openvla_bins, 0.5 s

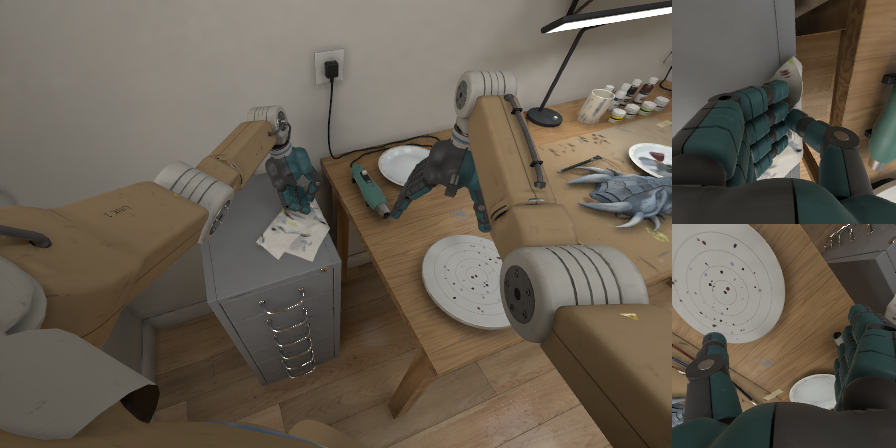R 237 -32 707, 0 66 75, -91 -31 28, 156, tips 0 -96 181, 43 93 184, 14 93 184, -14 93 184, -43 93 184. L -95 -80 938, 23 58 78, 93 -36 -1, 0, tips 0 15 179, 43 -5 183, 14 -5 183, -14 -5 183, -43 -5 183. Camera 678, 0 -65 -76

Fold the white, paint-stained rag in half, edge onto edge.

128 128 128 128 128 128 255 128 128 128 128 128 128 128 128 128 128 128 128 128 128 128 129 130 130 128 128 128 0 128 128 128 128 128 128 128 128 128 128 128 128 128 128 128
